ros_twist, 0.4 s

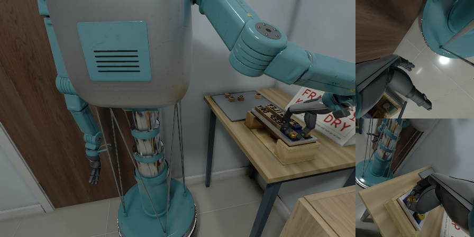R -133 -532 904, 0 0 -100, 81 58 0, 18, tips 15 30 124, 21 63 125, 4 63 125. L -74 278 542, -82 -3 -57, -54 -29 79, 96, tips 15 12 123, 21 -106 124, 4 -106 125. Base. Camera -648 -204 1268, 85 8 -52, 8 -100 -3

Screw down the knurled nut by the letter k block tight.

right_twist: {linear: {x: 0.001, y: 0.001, z: 0.000}, angular: {x: -0.02, y: 0.01, z: -1.26}}
right_gripper: {position: 0.003}
right_thumb: {thumb_x: 0.000, thumb_y: -0.005, thumb_z: 0.002}
right_index: {index_x: 0.000, index_y: 0.005, index_z: 0.000}
right_middle: {middle_x: -0.001, middle_y: 0.001, middle_z: 0.002}
left_twist: {linear: {x: 0.000, y: 0.000, z: 0.000}, angular: {x: 0.00, y: 0.00, z: 0.00}}
left_gripper: {position: 0.096}
left_thumb: {thumb_x: 0.000, thumb_y: 0.000, thumb_z: 0.000}
left_index: {index_x: 0.000, index_y: 0.000, index_z: 0.000}
left_middle: {middle_x: 0.000, middle_y: 0.000, middle_z: 0.000}
cmd_vel: {linear: {x: 0.000, y: 0.000}, angular: {z: 0.000}}
